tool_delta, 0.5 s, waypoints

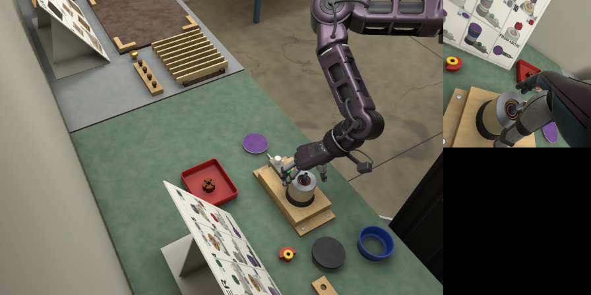R 200 753 509, 1 100 0, -100 1 -5, 81, tips 12 -8 104, 20 87 105, 5 87 105, -8 34 54, -18 33 48. Base. Camera 861, 0 78 63, 100 0 0

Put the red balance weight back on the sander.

R573526450500500515473t501515501i500486500m500485500r500500502l500500502 B500500500
